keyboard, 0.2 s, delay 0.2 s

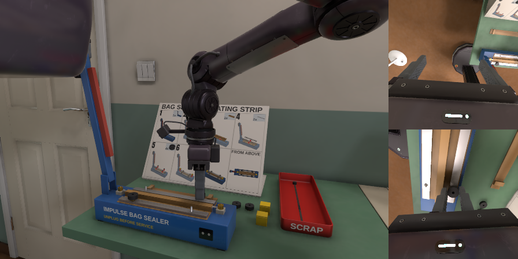R 14 253 548, 0 100 0, 8 0 100, 24. L -387 -61 804, 0 100 0, 94 0 -34, 110. Base. Camera 341, 0 18 98, 100 0 0

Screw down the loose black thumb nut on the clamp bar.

R> e23 x4
